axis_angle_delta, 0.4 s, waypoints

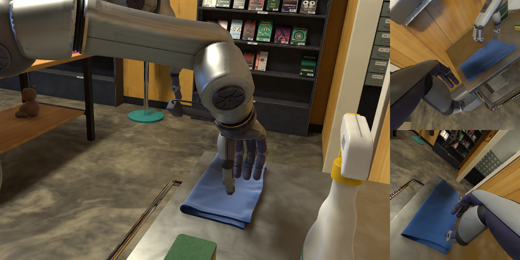R 681 -125 928, 7 0 -100, 52 85 3, 44, tips 16 21 137, 25 82 138, 5 82 138, -15 82 134. L 613 164 1005, 0 1 -100, -90 43 0, 44, tips 17 -21 137, 25 -81 138, 6 -82 138, -15 -82 134. Camera 530 -698 1248, 11 93 -36, 99 -9 6

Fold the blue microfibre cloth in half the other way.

right position: -5.1 -2.9 0.1; rotation: 0.38 0.42 0.83 7.0; thumb: 0.0 0.0 0.0; index: 0.0 0.0 0.0; middle: 0.0 0.0 -0.1; ring: 0.0 0.0 0.0
left position: 0.0 0.0 0.0; gripper: 4.4; thumb: 0.0 0.0 0.0; index: 0.0 0.0 0.0; middle: 0.0 0.0 0.0; ring: 0.1 0.1 0.0
